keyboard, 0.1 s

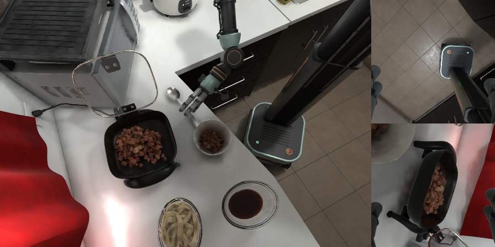R -17 656 327, -64 48 -61, -22 -87 -45, 126, tips 0 -75 146, 12 74 147, -12 74 147. L 845 381 136, 0 100 0, -95 0 32, 126, tips 0 75 145, 12 -74 147, -12 -74 147. Camera 822, -5 92 38, 100 5 0

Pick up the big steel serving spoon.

R> a1 f6 w7 e2 l2
